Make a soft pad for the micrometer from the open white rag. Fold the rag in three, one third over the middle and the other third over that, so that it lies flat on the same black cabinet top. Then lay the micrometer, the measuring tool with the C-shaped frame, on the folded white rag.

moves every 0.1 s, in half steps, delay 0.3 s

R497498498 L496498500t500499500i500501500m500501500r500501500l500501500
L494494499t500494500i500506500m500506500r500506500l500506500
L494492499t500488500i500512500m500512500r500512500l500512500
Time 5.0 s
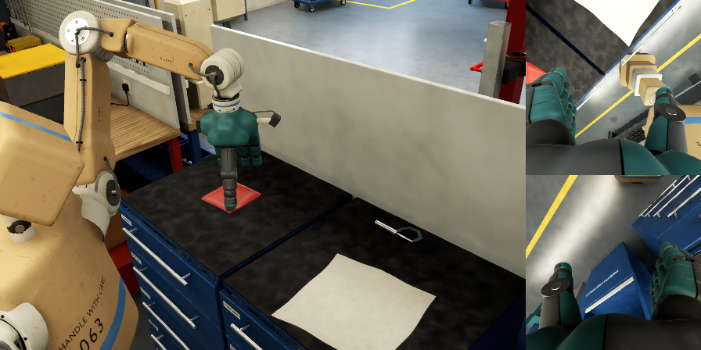C531 R547724354500600499507500600156t500404681i543593684m514593684r486593684l457593684e469686350 L477656510501600500493500400157t500597680i543407683m514407683r486407683l457407683e398576538

L494492499t500488500i500512500m500512500r500512500l500512500
Lt500490500i500511500m500511500r500511500l500511500
Lt500490499i500511500m500511500r500511500l500511500
Lt500490500i500511500m500511500r500511500l500511500
Lt500490500i500511500m500511500r500511500l500511500
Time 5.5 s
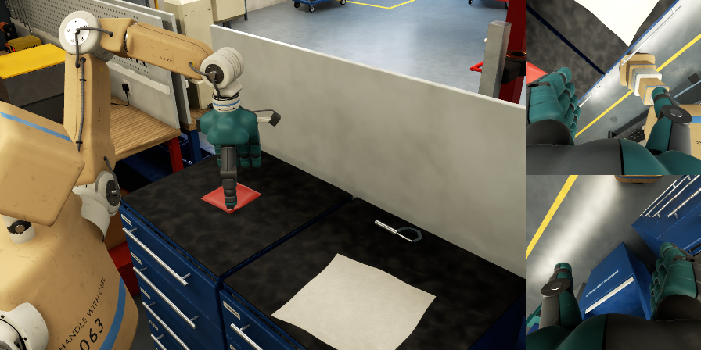C531 R547724354500600499507501600156t500404681i543593684m514593684r486593684l457593684e469686350 L477655510500600500493500400144t500587681i543417684m514417684r486417684l457417684e398576538

Lt500490500i500511500m500511500r500511500l500511500
Lt500490500i500511500m500511500r500511500l500511500
L492494498t500490500i500511500m500511500r500511500l500511500
L489494498t500490500i500509500m500509500r500509500l500509500
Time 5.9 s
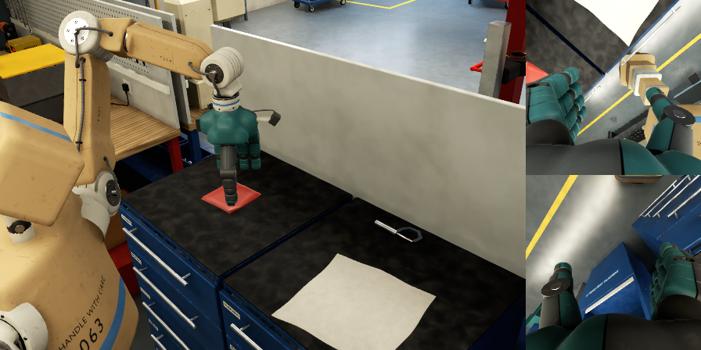C531 R547724354500600499507501600156t500404681i543593684m514593684r486593684l457593684e469686350 L477655510500600500493500400121t500576681i543430684m514430684r486430684l457430684e398576538

Lt500490500i500504500m500504500r500504500l500504500
Lt500501500i500500499m500500499r500500499l500500499
Lt500495500i500503500m500503500r500503500l500503500
R497496498 Lt500499500i500502500m500502500r500502500l500502500
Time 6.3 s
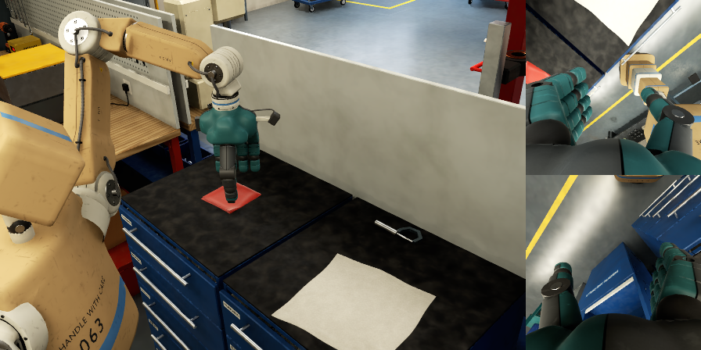C531 R547724354500600499507501600156t500404681i543593684m514593684r486593684l457593684e469686350 L477655510501600500493500400098t500566681i543443684m514443684r486443684l457443684e398576538

Lt500497499
R495488497e505484503 L494488499t500497499e509482485
R495476497e505470503 L494474499t500496500e507468483
R497458498e505454503 L494458499t500496500i500502500m500502500r500502500l500502500e508452482
R497448498e507444504 L494448499t500488500i500506500m500506500r500506500l500506500e508444479
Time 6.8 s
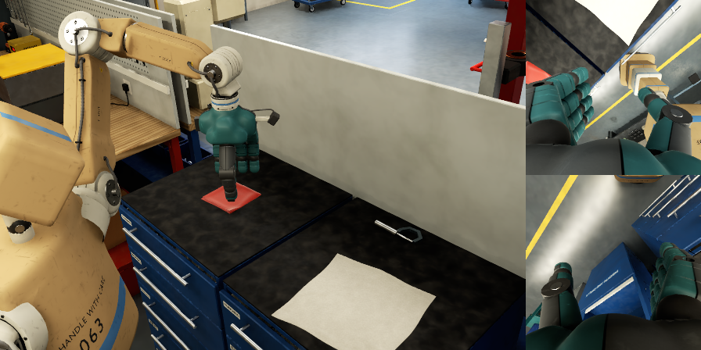C531 R547724354500600499507501600156t500404681i543593684m514593684r486593684l457593684e469686350 L476655510500600500493500400090t500562681i543446684m514446684r486446684l457446684e398576538

R497444498e507442504 L496444500t500499500i500501500m500501500r500501500l500501500e508442479
R497450498e507446504 L496450500t500500499i500499500m500499500r500499500l500499500e508444482
R497456498e505448503 L496456500t500503500e510448483
R497460498e504452505 L494460499e509450485
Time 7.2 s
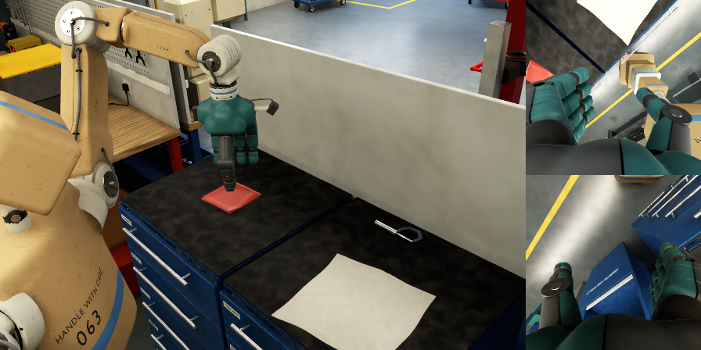C531 R547716354500600499507501600156t500404681i543593684m514593684r486593684l457593684e469679350 L476647510500600500493500400084t500557681i543447684m514447684r486447684l457447684e397570538

R497466498e504454505 L494466499e512452488
R497480498e501466505 L494480499e513462489
hold
hold
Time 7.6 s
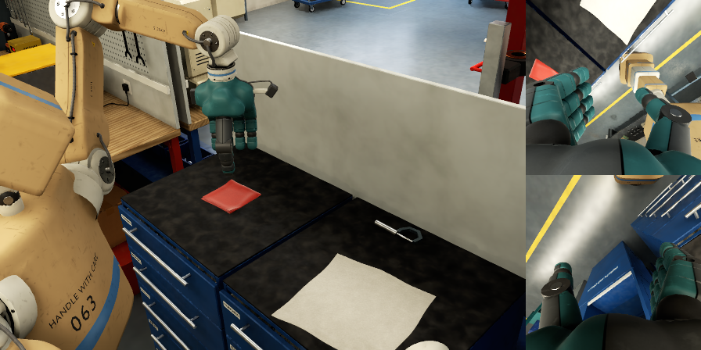C531 R547707354500600499507501600156t500404681i543593684m514593684r486593684l457593684e469670350 L476637510500600500493500400084t500556680i543447684m514447684r486447684l457447684e397560537

hold
hold
L494496499
hold
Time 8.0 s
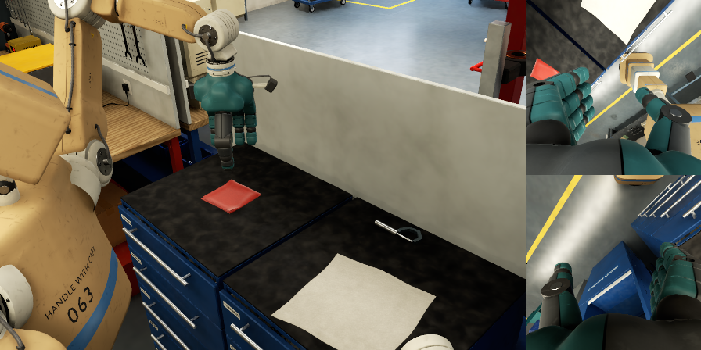C531 R547705354500600499507501600156t500404681i543593684m514593684r486593684l457593684e469667350 L476636510500600500493500400085t500557681i543447684m514447684r486447684l457447684e398557538

L496496502
L499496506499502497500
L504496509
L505494515500502496500
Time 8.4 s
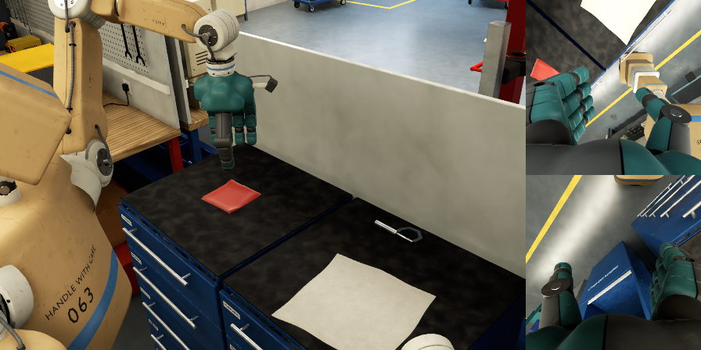C531 R547705354500600499507501600156t500404681i543593684m514593684r486593684l457593684e469667350 L476635510501600500493500400085t500557681i543447684m514447684r486447684l457447684e397557538

L508492518500502496500
L511494521500504493500
L515494525500504493500
L517496531500504493500
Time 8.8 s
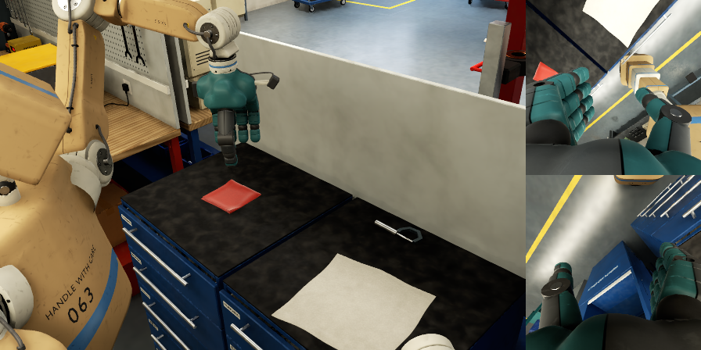C531 R547705354500600499507501600156t500404681i543593684m514593684r486593684l457593684e469667350 L479635513503600500491500400085t500557681i543447684m514447684r486447684l457447684e398559541

L519498535499504490500
L522498538499504490500
L524500542499502490500
L526504543499502490500
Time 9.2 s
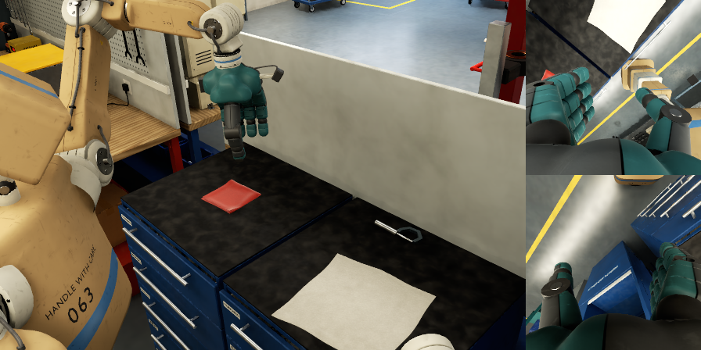C531 R547705354500600499507501600156t500404681i543593684m514593684r486593684l457593684e469667350 L483635519508600498488499401085t500557681i543447684m514447684r486447684l457447684e399566548

R495498497 L529508545500502488500
L530512548500500488500
L530518548500500488500
L532524549499498490500
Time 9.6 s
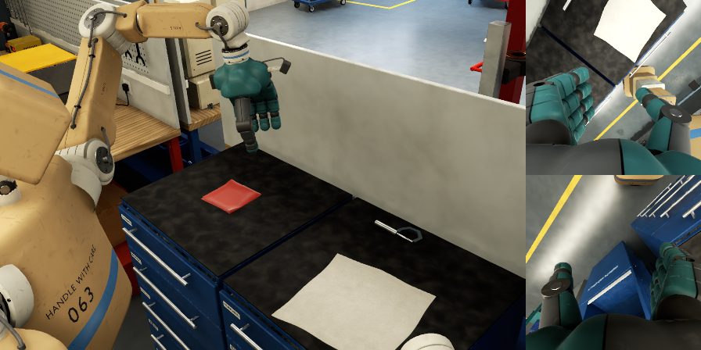C531 R547705354500600499507501600156t500404681i543593684m514593684r486593684l457593684e469667350 L491635528515599496486498401085t500557681i543447684m514447684r486447684l457447684e402578559

L532530549499498490500e523556523
L530536548501496491500e531578526
L532544544501496491500e537594524
L534550541500494493500e542606520
